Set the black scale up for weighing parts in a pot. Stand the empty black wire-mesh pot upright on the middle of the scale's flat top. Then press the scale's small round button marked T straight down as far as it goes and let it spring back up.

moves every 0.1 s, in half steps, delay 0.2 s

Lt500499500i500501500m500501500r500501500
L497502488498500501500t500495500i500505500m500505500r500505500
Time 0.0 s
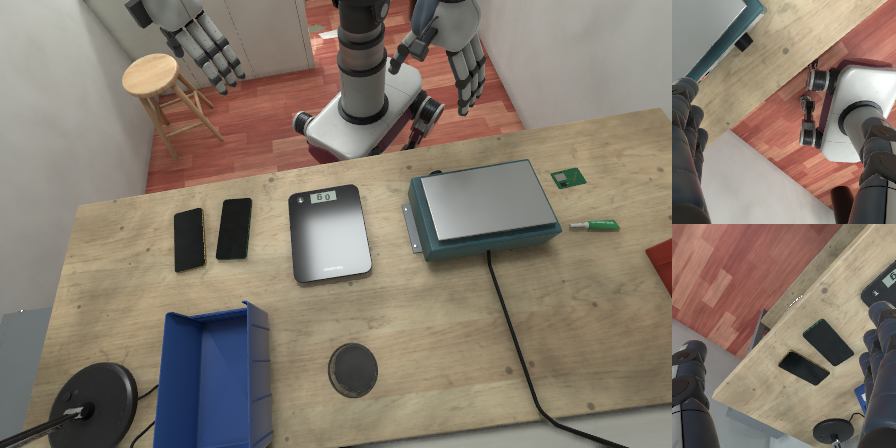C566 R429592376500600500579500438126t500425645i523574647m500574647r477574647e423507450 L532600360500600500421500562126t500576645i523426647m500426647r477426647e518487416

L490504470495500503500i500505500m500505500r500505500
L481506443489500507500t500495500i500505500m500505500r500505500
L473508420486498510500t500496500i500504500m500504500r500504500
L466510405485498512500i500505500m500505500r500505500
L465510400483500515500t500497500i500503500m500503500r500503500
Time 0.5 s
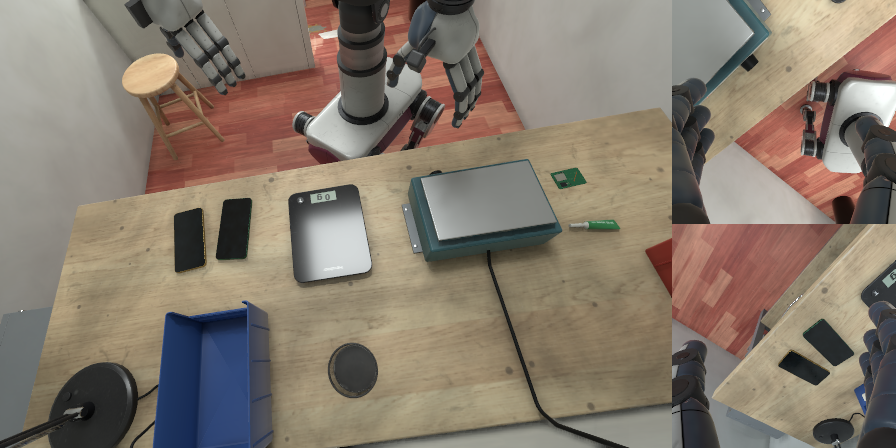C566 R429591376500600500579500438126t500425645i523574647m500574647r477574647e423506450 L528601349496600494421500561119t500569645i523433647m500433647r477433647e520488409

L466510397481500513500t500499500i500499500m500499500r500499500
L466510397479498514500t500495501i500502500m500502500r500502500
L464510396479498514500t500499500i500501500m500501500r500501500
L464512396481498513500t500496501i500503500m500503500r500503500
L464512396481498513500t500501500i500499500m500499500r500499500
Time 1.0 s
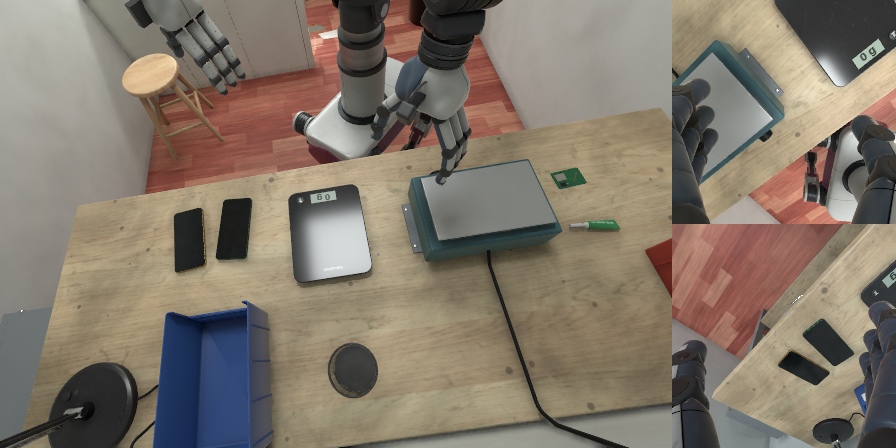C566 R429592376500600500579500438126t500425645i523574647m500574647r477574647e423506450 L520603325485597480420500561112t500566646i523436647m500436647r477436647e525491395

L464510396481500515500t500501499i500499500m500499500r500499500
L464510396479500516500t500501499
L464512396479498514500
L464512396479498514500
L464510396481498513500
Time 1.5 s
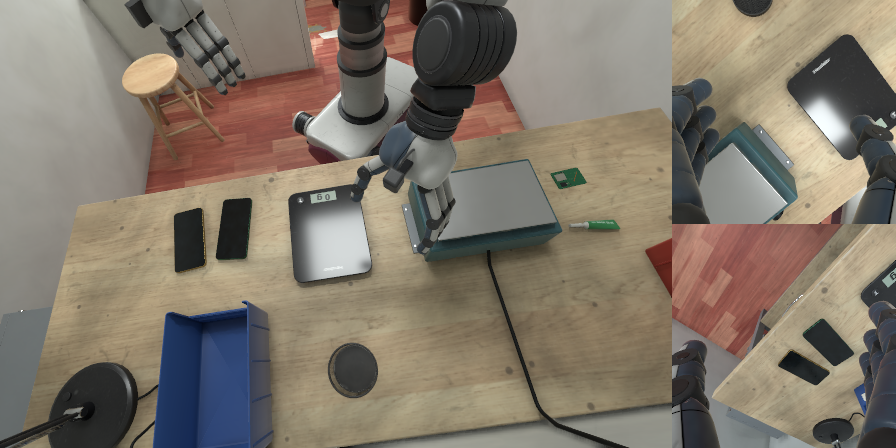C566 R429591376500600500579500438126t500425645i523574647m500574647r477574647e423506450 L509606295473589464420500560112t500566645i523436647m500436647r477436647e532502375

L466512395481498513500
L464514396479500516500
L464516398479500516500
L466518397479498514500
L465524400482498511500
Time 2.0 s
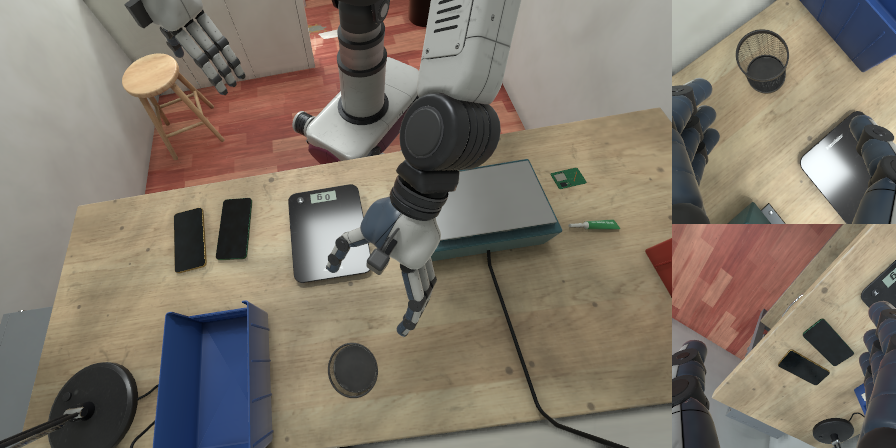C566 R429592376500600500579500438126t500425645i523574647m500574647r477574647e423506450 L499610267463579451419500559112t500566645i523436647m500436647r477436647e536518360

L466530405488498507500
L474536426
L484536455497500503500
L492526479
L498512492
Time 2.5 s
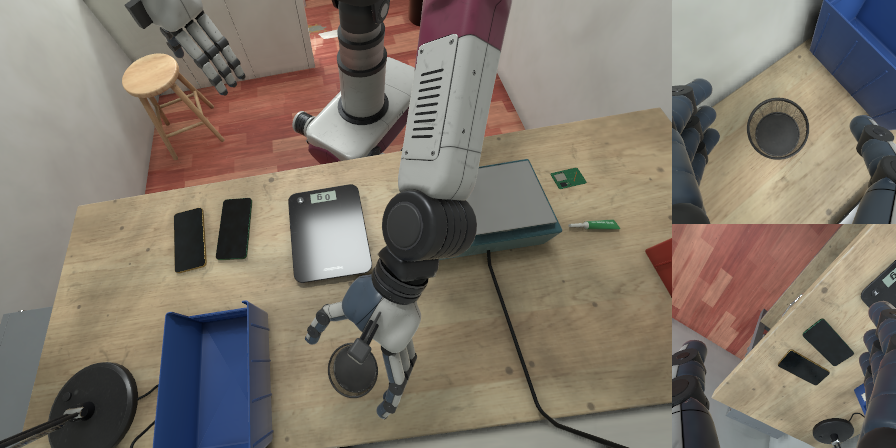C566 R429592375500600500579500438126t500425645i523574647m500574647r477574647e423506450 L492617247460573444419500558112t500566645i523436647m500436647r477436647e531537350

hold
hold
hold
L502514501t500495500i500504500m500504500r500504500
L505530503
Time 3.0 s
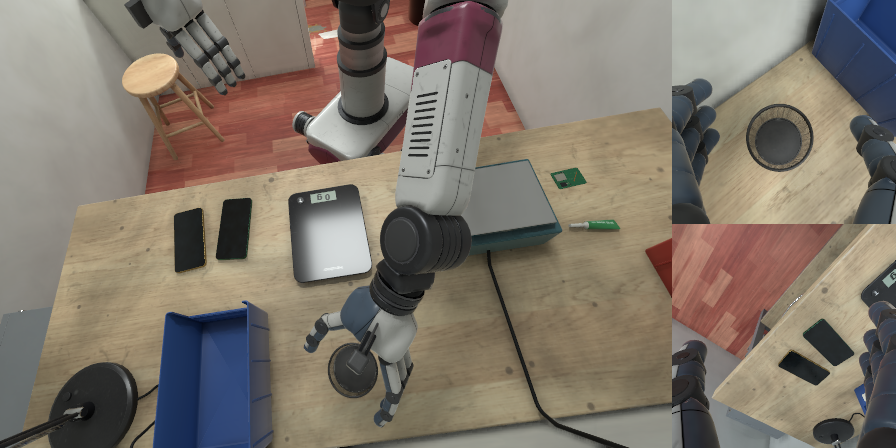C566 R429592376500600500579500438126t500425645i523574647m500574647r477574647e423506450 L492619246459572444419500558112t500566645i523436647m500436647r477436647e530542349

L507546504t500495500i500504500m500504500r500504500
L505552503i500504500m500504500r500504500
L505558503i500504500m500504500r500504500
L500556500t500498500i500504500m500504500r500504500
L500558500t500498500i500504500m500504500r500504500
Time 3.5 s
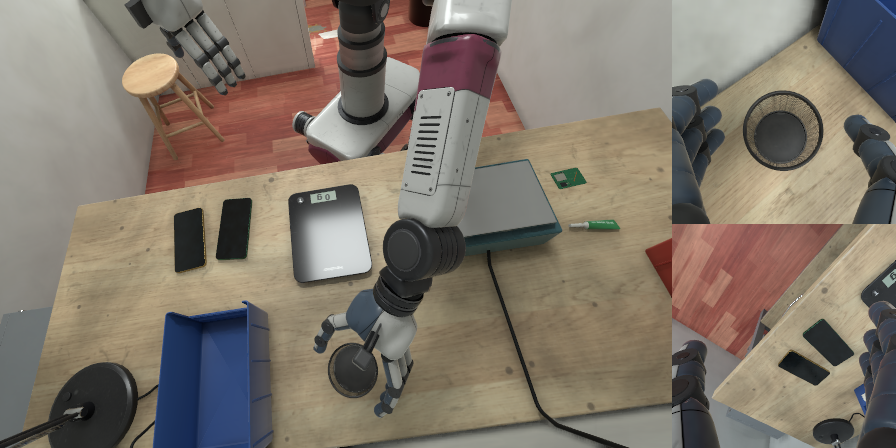C566 R429592376500600500579500438126t500425645i523574647m500574647r477574647e423506450 L493631247459572444419500558101t500560645i523442647m500442647r477442647e532549347

L500556500t500497500i500504500m500504500r500504500
L500548500t500497500i500504500m500504500r500504500
L500534500t500497500i500504500m500504500r500504500
L500520500t500496500i500504500m500504500r500504500
Lt500496500i500505500m500505500r500505500
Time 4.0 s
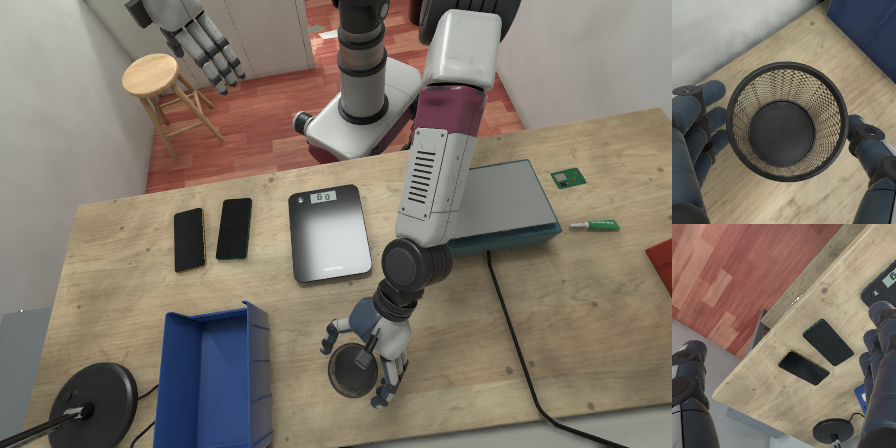C566 R429592375500600500579500438126t500425645i523574647m500574647r477574647e423506450 L493644247459572444419500558092t500557645i523447647m500447647r477447647e533559345

Lt500496500i500505500m500505500r500505500
Lt500496500i500505500m500505500r500505500
Lt500496500i500505500m500505500r500505500
Lt500496500i500505500m500505500r500505500
Lt500496500i500505500m500505500r500505500
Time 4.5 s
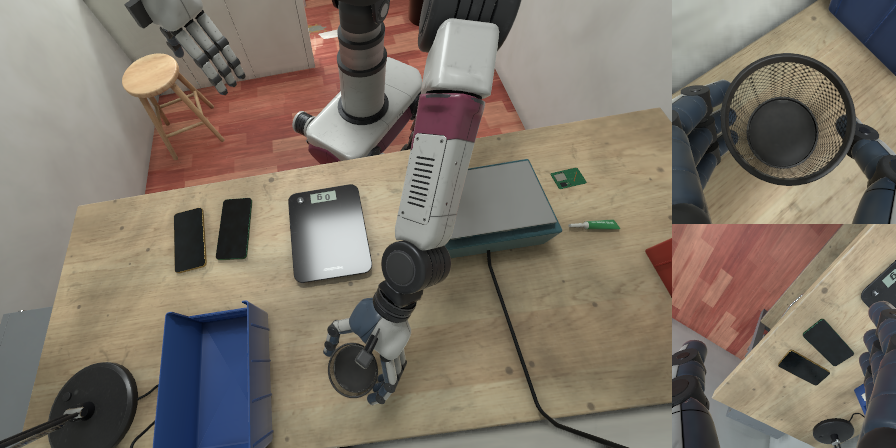C566 R429592376500600500579500438126t500425645i523574647m500574647r477574647e423506450 L493644246459572444419500558079t500552645i523455647m500455647r477455647e533560345

Lt500496500i500505500m500500499r500505500
Lt500501500i500505500r500505500
Lt500501500i500505500r500505500
Lt500498500i500500499m500501501r500500499
Lt500491500i500501500m500503501r500501500
Lt500485500i500503500m500506501r500503500
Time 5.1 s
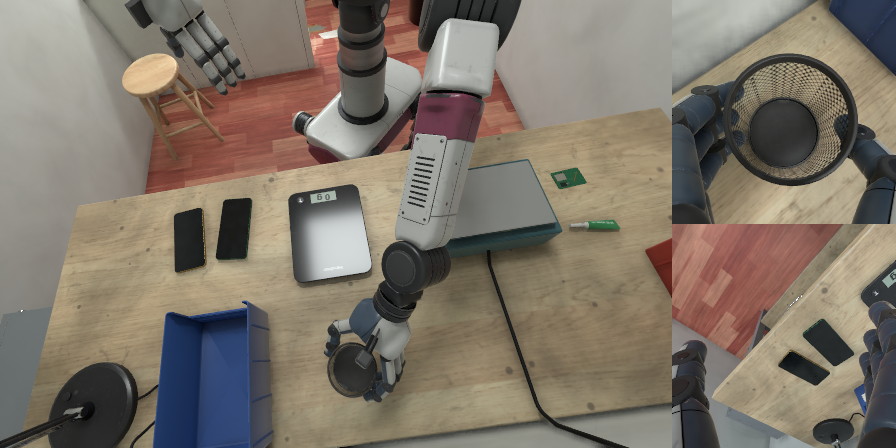C566 R429592376500600500579500438126t500425645i523574647m500574647r477574647e423507450 L493644246459572444419500558079t500552645i523461647m500455646r477460647e533560345

L500492500t500483499i500507500m500508500r500507500
L500476500t500486499r500508499
L498456509t500486499i500509499m500509499r500509499
L496438522500502500500
L493438545500504500500
L491458573500504500500
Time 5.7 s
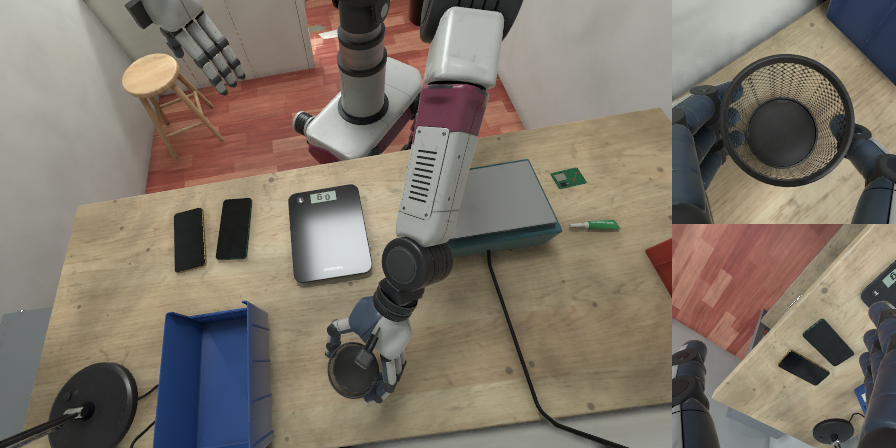C566 R429592375500600500579500438126t500425645i523574647m500574647r477574647e423507450 L493640247459572444419500558074t500548645i523460647m500456647r477459647e533556345

L484482595500504500500
L480496605502506499500
L479500607502508499500
L481500607502508499500
L481500607502506501500e571496510
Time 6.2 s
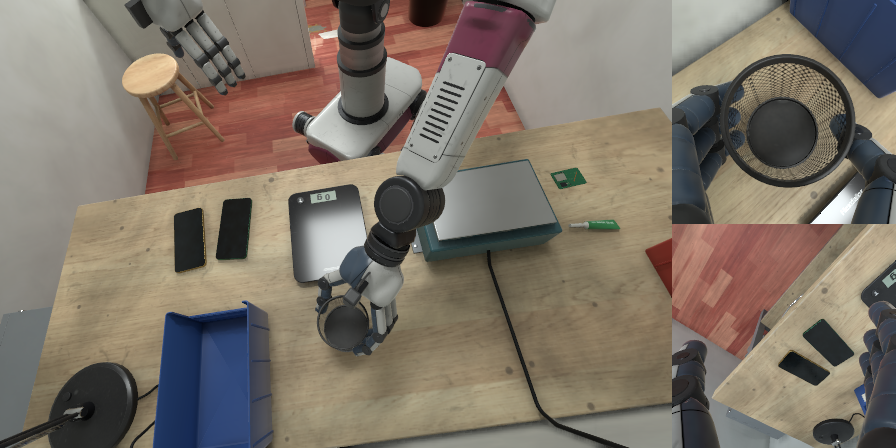C566 R429592375500600500579500438126t500425645i523574647m500574647r477574647e423507450 L489631269457572445421500562074t500548645i523460647m500456647r477459647e551535350

L481500607502506501500
L480502605500506500500
L480504605500506500500
L481514598502506499500
L483524585
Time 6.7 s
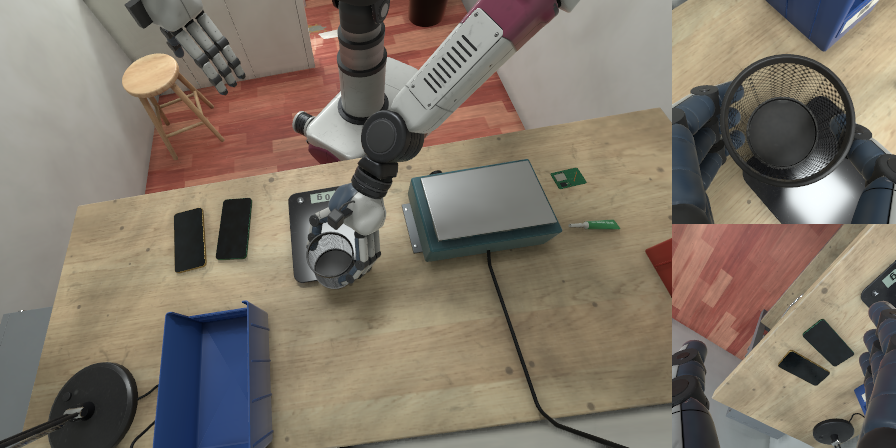C566 R429592376500600500579500438126t500425645i523574647m500574647r477574647e423507450 L485631294455571447424500565074t500548645i523460647m500456647r477459647e564536351

L489532561
L495534535501502502500
L498526515
hold
L498502501
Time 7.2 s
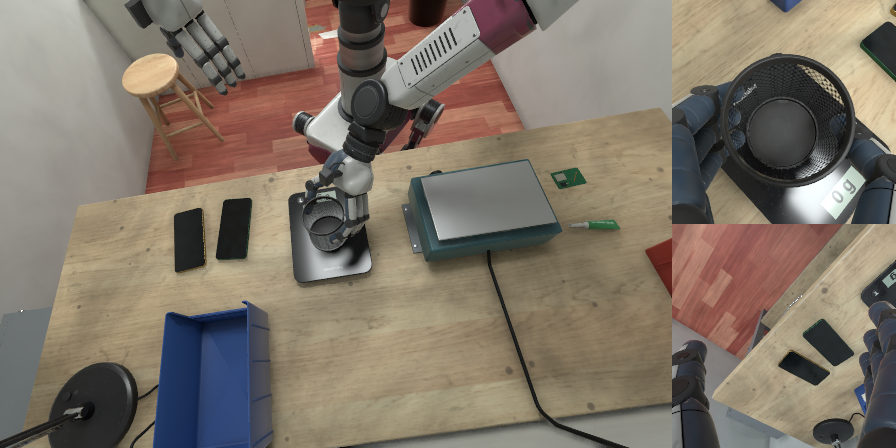C566 R429592376500600500579500438126t500425645i523574647m500574647r477574647e423506450 L481638313453572448426500567074t500548645i523460647m500456647r477459647e567543350

hold
L500500500
hold
L500502500
L500506500
L500510500
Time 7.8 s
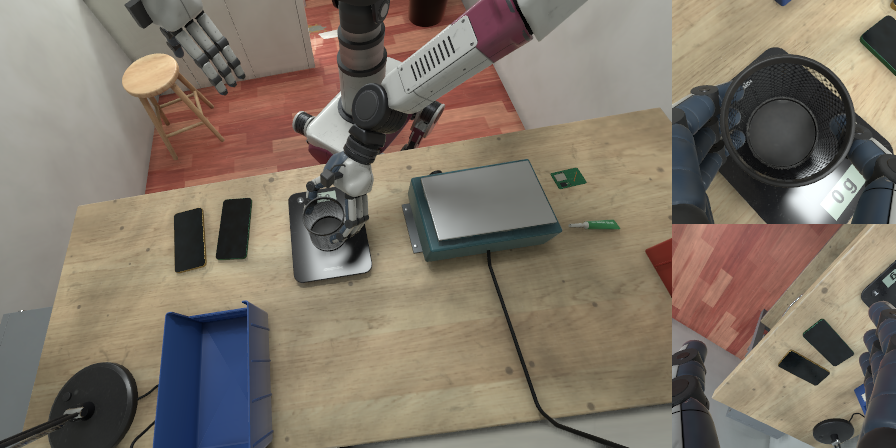C566 R429592375500600500579500438126t500425645i523574647m500574647r477574647e423506450 L481638314453572449426500568074t500548645i523460647m500456647r477459647e567543350

L500510500
L501510502
L502510501
L500498500
L500498500
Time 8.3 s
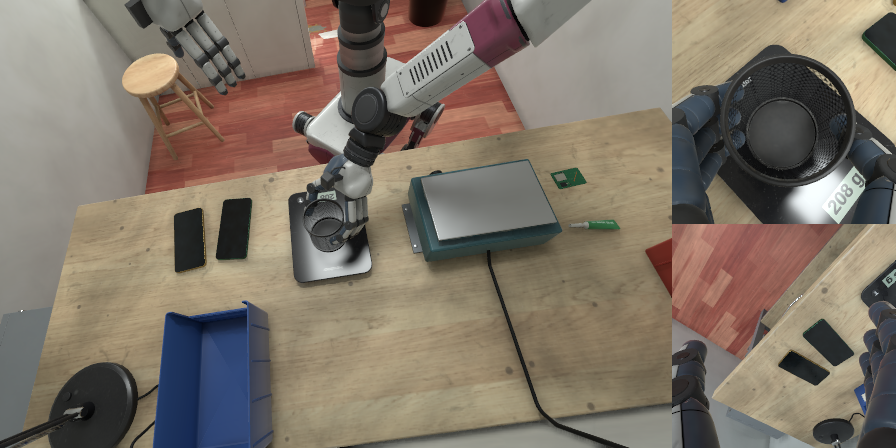C566 R429591376500600500579500438126t500425645i523574647m500574647r477574647e423506450 L481640314453571448426500568074t500548645i523460647m500456647r477459646e567545349

hold
hold
hold
hold
L502500499t500491500i500504500m500505500r500505500
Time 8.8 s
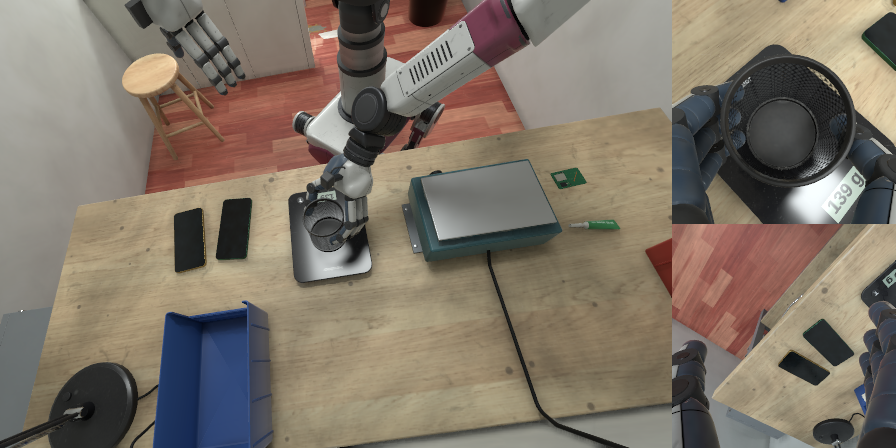C566 R429592376500600500579500438126t500425645i523574647m500574647r477574647e423506450 L481640314453572449426500568074t500548645i523460647m500456647r477459646e567544349

L504500499t500499500i500501500m500501500r500501500
Lt500501500i500499500m500499500r500499500
Lt500502500i500497500m500497500r500497500
Lt500503500i500496500m500496500r500496500
Lt500506500i500491500m500494500r500491500
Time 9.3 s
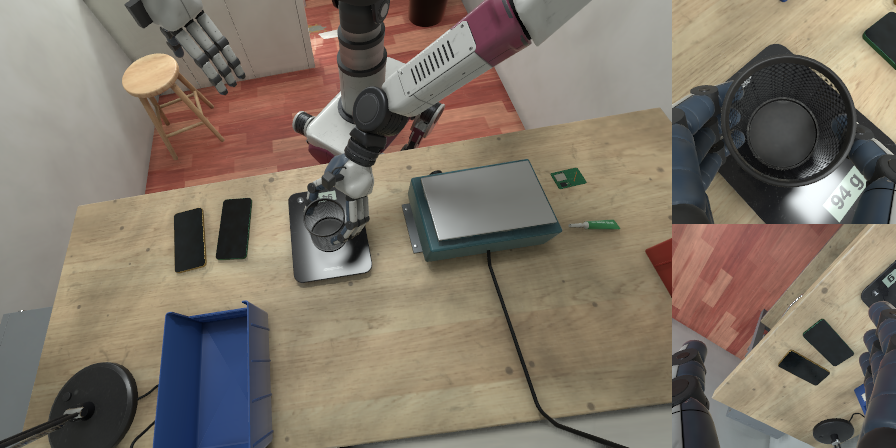C566 R429592376500600500579500438126t500425645i523574647m500574647r477574647e423506450 L481640313453572449426500568077t500550645i523460647m500455647r477458646e567544349

Lt500512500i500484500m500488500r500485500
L500498500t500508500
L500488500r500492500
L500472500
L498452501
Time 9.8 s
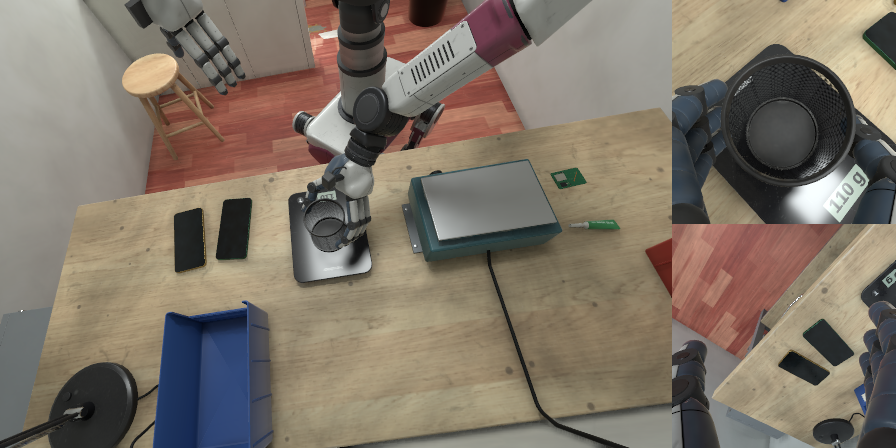C566 R429592376500600500579500438126t500425645i523574647m500574647r477574647e423506450 L481640313453572449426500568097t500559645i523445647m500445647r477445647e567544349

L498436501
L498428501
L498430501
L500440500
L500456500
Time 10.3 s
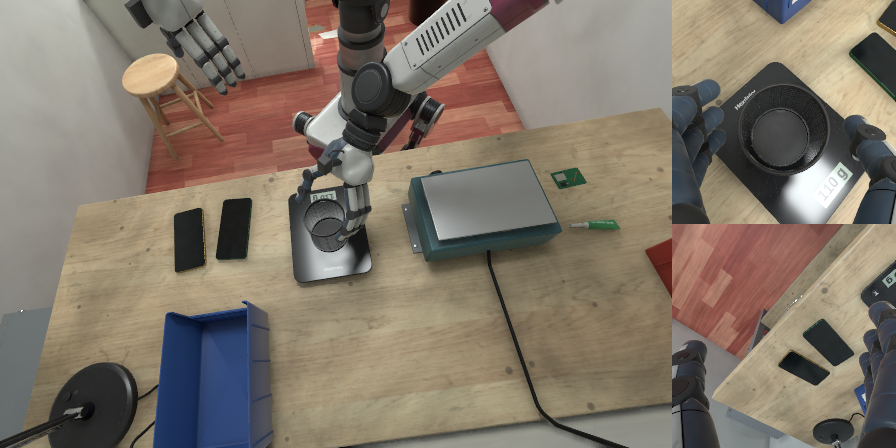C566 R429592376500600500579500438126t500425645i523574647m500574647r477574647e423507450 L481625314452571449426500568100t500560645i523442647m500442647r477442647e569531355

L500476500
hold
hold
hold
Lt500495502i500502501m500502501r500502501
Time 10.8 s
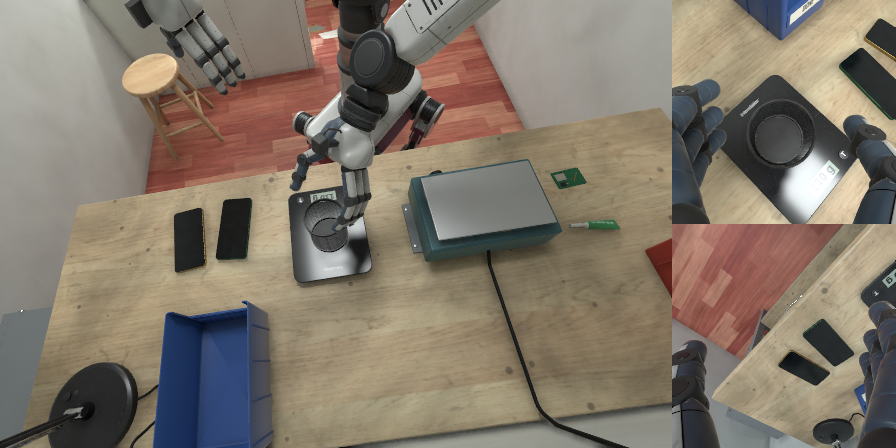C566 R429592376500600500579500438126t500425645i523574647m500574647r477574647e423506450 L481617314453572449426500568100t500560645i523442647m500442647r477442647e569525358

Lt500472507i500517505m500517505r500516505
Lt500446506i500531509m500531509r500531509
Lt500425495i500540508m500540508r500540508
Lt500422480i500535504m500535504r500536504
Lt500443478
Li500512499m500512499r500512499
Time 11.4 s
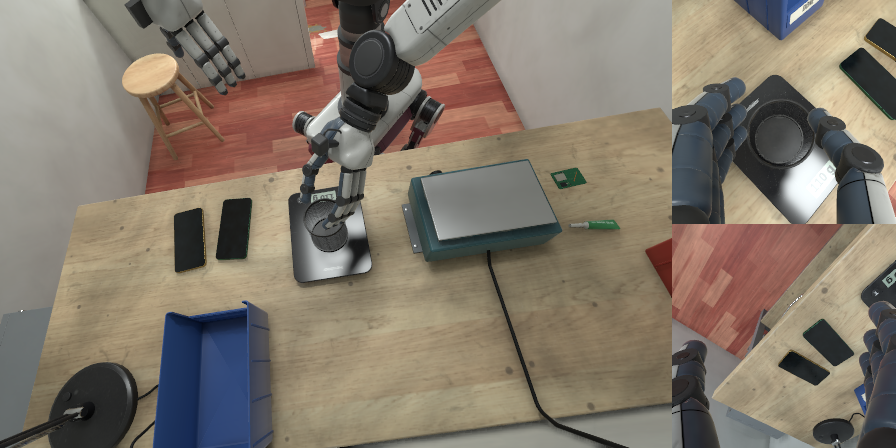C566 R429592376500600500579500438126t500425645i523574647m500574647r477574647e423506450 L481617314453572449426500568018t500507652i523472656m500472656r477471656e569525358

Lt500485491i500506499m500510498r500506498
Lt500491493i500509492m500522491r500509492
Lt500508500i500506475m500524474r500505476
Lt500518501i500502460m500522458r500502460
Lt500518501i500492461m500514456r500492462
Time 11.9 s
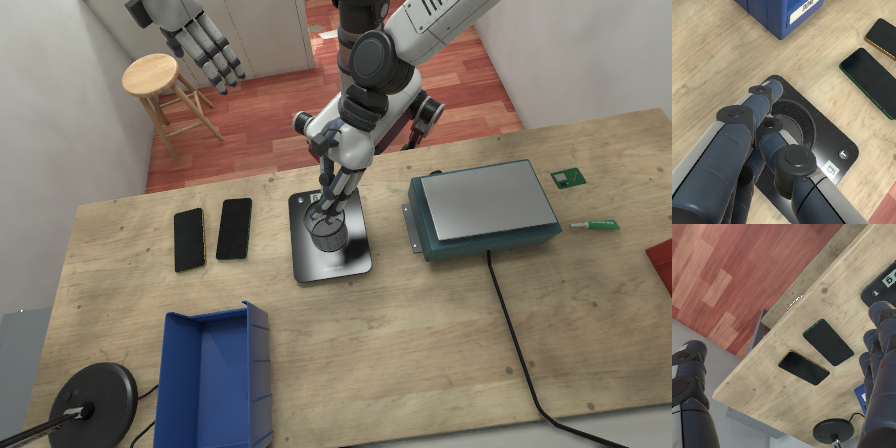C566 R429592376500600500579500438126t500425645i523574647m500574647r477574647e423506450 L481617314453572449426500568000t500481644i523496652m500473656r477495651e569525358

Lt500516502i500490479m500517464r500490477
Lt500508500i500493494m500504484
Lt500506500i500495497m500498496r500496497
Lt500504501m500499498
L492498508503500495500t500502501
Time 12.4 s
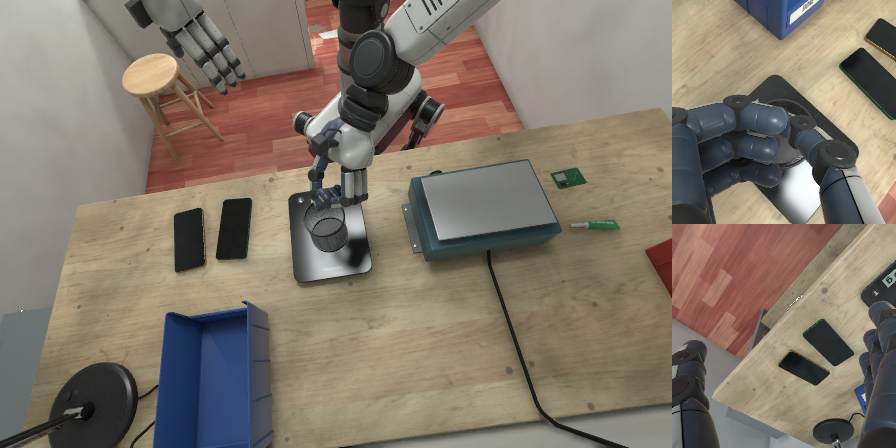C566 R429592376500600500579500438126t500425645i523574647m500574647r477574647e423506450 L481617314453572449426500568000t500498643i523491611m500488611r477491610e569525358

L480498524510502485500m500501498
L467498538517502477500
L461498548519502472500e350406559
L463498547519502470500t500499501m500501499e342418573
L463498541516500475500e382454554
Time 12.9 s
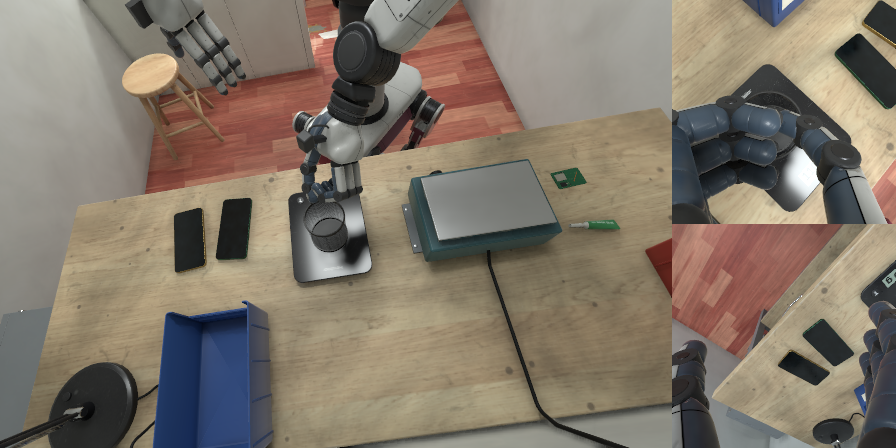C566 R429592376500600500579500438126t500425645i523574647m500574647r477574647e423507450 L477617319461581455427503568000t500501644i523489608m500488609r477489608e548511365

L464500536515500477500e444494515
L467512540518502474500t500499500e478524481
L466524542523502471500e475540467
L465536540525502469500
L470550535523502469500
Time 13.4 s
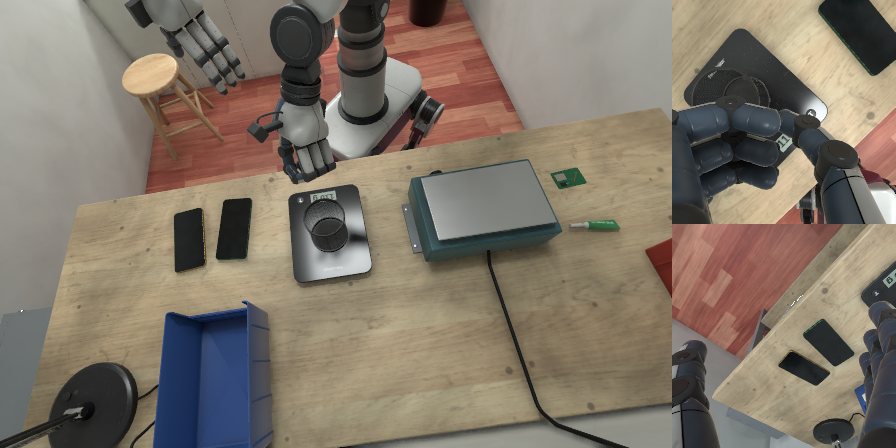C566 R429592376500600500579500438126t500425645i523574647m500574647r477574647e423506450 L469618329479592467429509570000t500500645i523489608m500489608r477489608e532507370

L480562524521502470500
L487572512520502474500
L495580503514502482500
L501590498
L503580497e466546490
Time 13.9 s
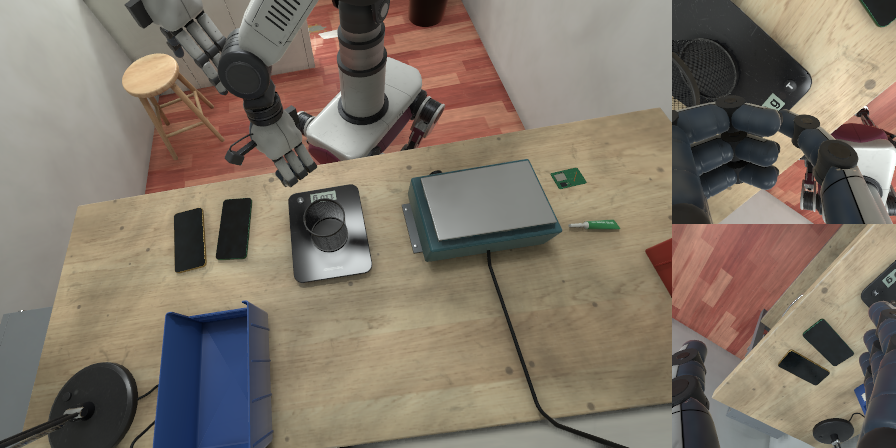C566 R429592375500600500579500438126t500425645i523574647m500574647r477574647e423506450 L462634337507599488434514574000t500500645i523489608m500489608r477489608e516526360

L501560498
L501534498
L502514499
hold
hold
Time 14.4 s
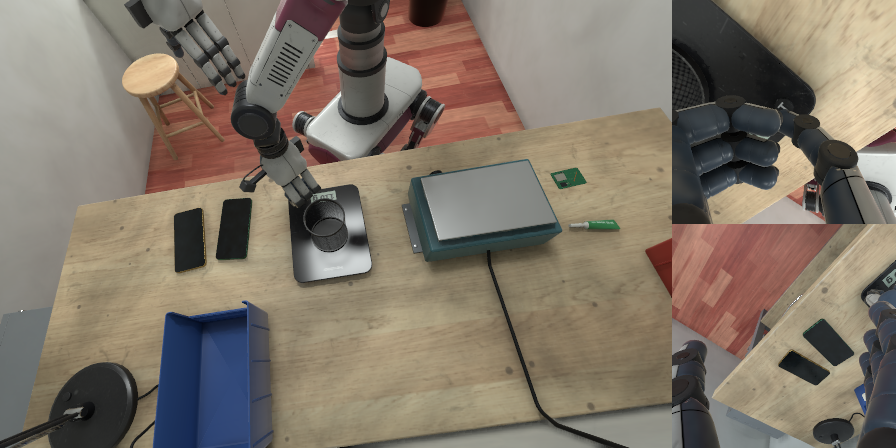C566 R429592376500600500579500438126t500425645i523574647m500574647r477574647e423506450 L463649337509599489434514574000t500500645i523489608m500489608r477489608e511534358

hold
hold
L498504499
L497508497
L497512497
L499510498
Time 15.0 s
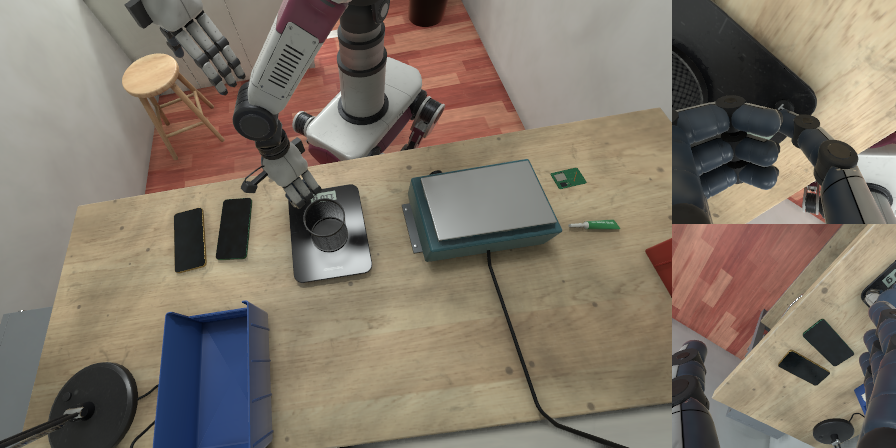C566 R429592376500600500579500438126t500425645i523574647m500574647r477574647e423506450 L463650337508599489434514574000t500500645i523489608m500489608r477489608e510535358

L500510500
L500508500
L500510500
L502512499
L500500500t500502501
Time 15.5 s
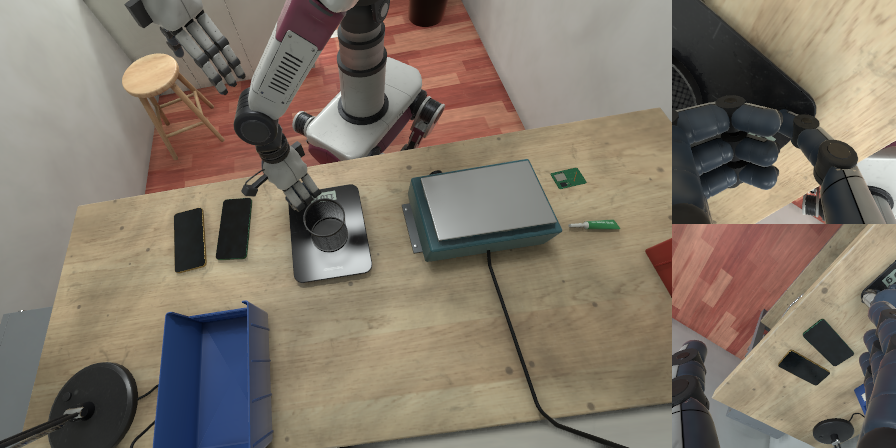C566 R429591376500600500579500438126t500425645i523574647m500574647r477574647e423506450 L462652337508599489434514574000t500499645i523489608m500489608r477489608e510536358

L501498498
Lt500504502
hold
hold
hold
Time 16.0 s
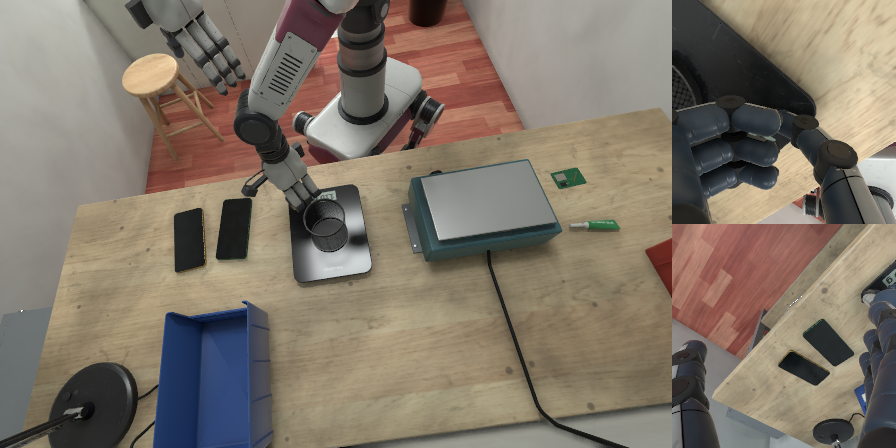C566 R429592375500600500579500438126t500425645i523574647m500574647r477574647e423506450 L462652336508599489434514574000t500499644i523489608m500489608r477489608e510536358

L502490499t500504502
L501474502
L499446502t500502502
L497422503t500499500
L494402508t500498499
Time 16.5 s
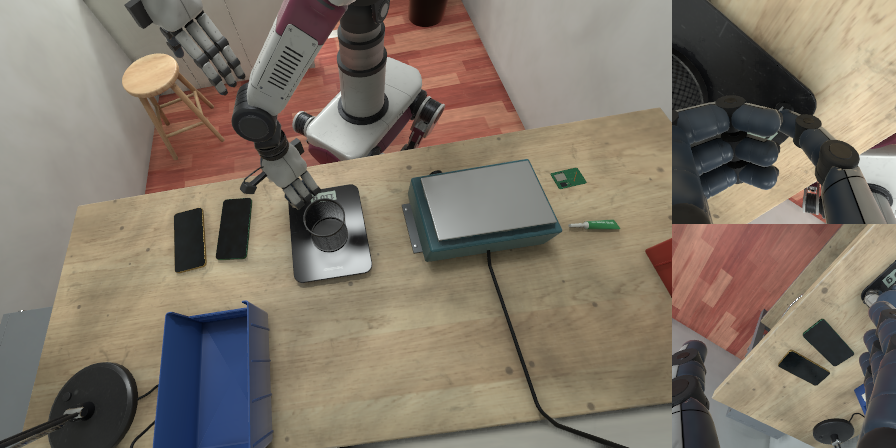C566 R429592375500600500579500438126t500425645i523574647m500574647r477574647e423506450 L462647337508599488434514574000t500502646i523489608m500489608r477489608e512533358

L491394513e525440524
L486396518
L485410521
L489446513
L497480505
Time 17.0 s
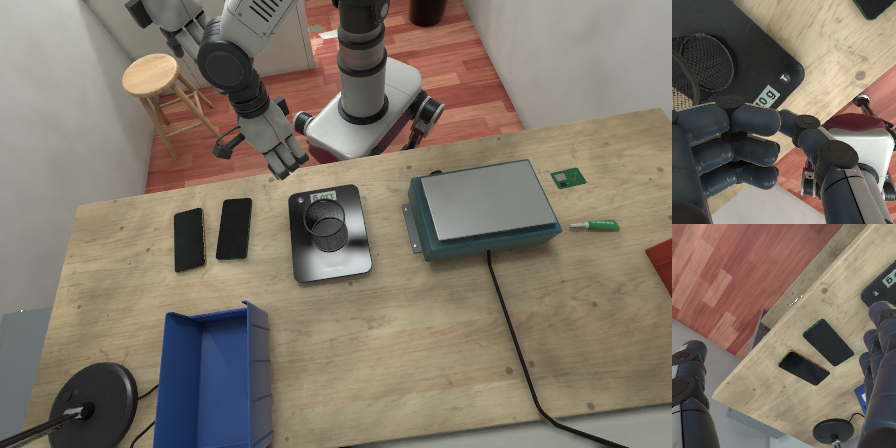C566 R429592376500600500579500438126t500425645i523574647m500574647r477574647e423507450 L460623340508599488434514574000t500500645i523489608m500489608r477489608e518520363

hold
hold
hold
Lt500503501i500500504m500499504r500499504
Lt500521506i500491521m500491521r500490521
Lt500549507i500467537m500467537r500466537
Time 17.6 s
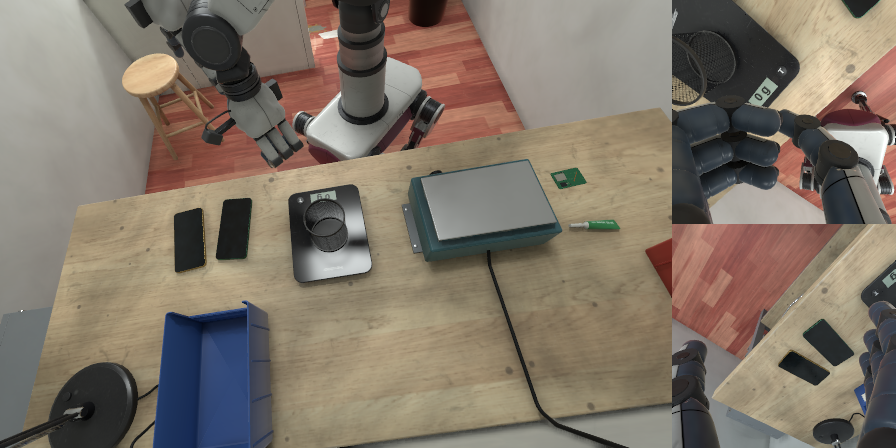C566 R429591376500600500579500438126t500425645i523574647m500574647r477574647e423506450 L459618341508599489434514574000t500501645i523488609m500489609r477489609e519517365

Lt500565501i500450534m500450534r500450534
Li500448517m500448517r500448517
Lt500539492
Li500485498
Li500494499m500494499r500494499
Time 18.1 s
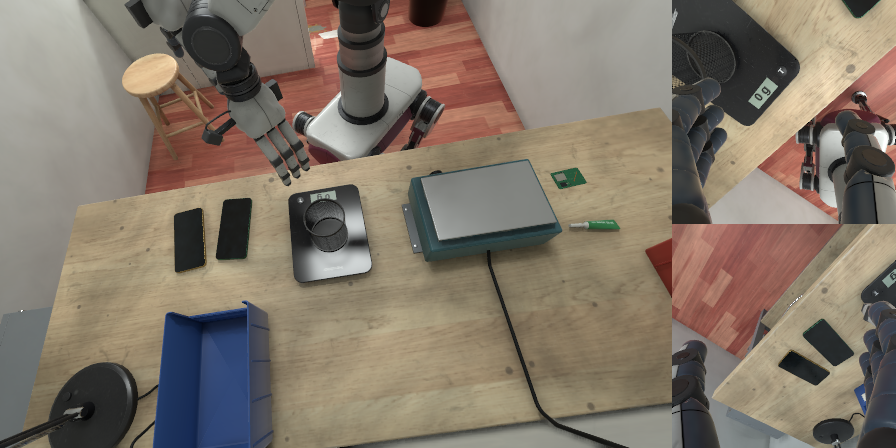C566 R429592376500600500579500438126t500425645i523574647m500574647r477574647e423506450 L459618341508599489434514574107t500560651i523436649m500436648r477436648e519517365

hold
Lm500499500
Lt500501499
hold
hold
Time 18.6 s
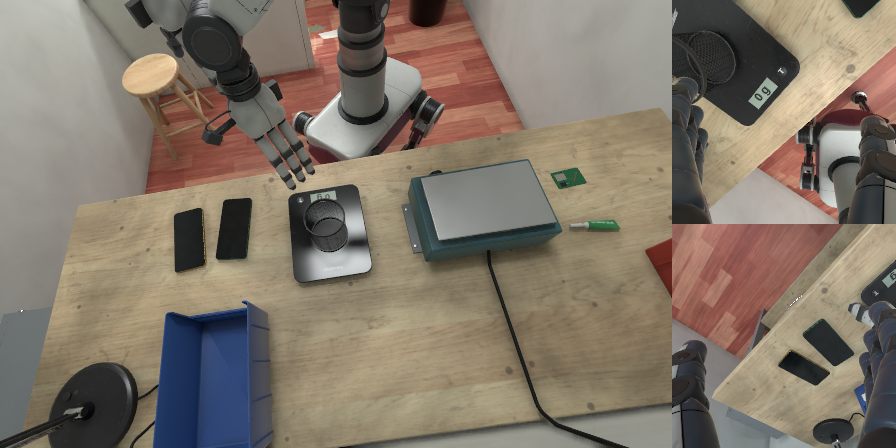C566 R429592376500600500579500438126t500425645i523574647m500574647r477574647e423506450 L459618341508599489434514574126t500575646i523425647m500426647r477426647e519517365

hold
hold
hold
hold
hold
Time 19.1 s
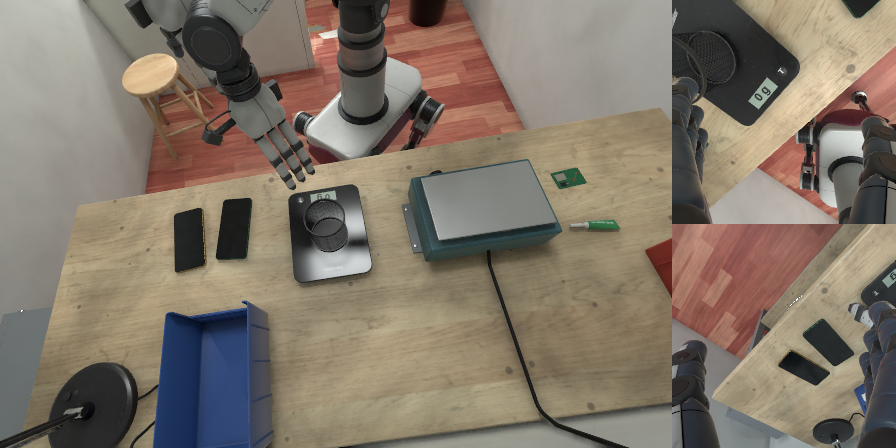C566 R429592376500600500579500438126t500425645i523574647m500574647r477574647e423506450 L459618341508599489434514574126t500576645i523425647m500426647r477426647e519517365

done
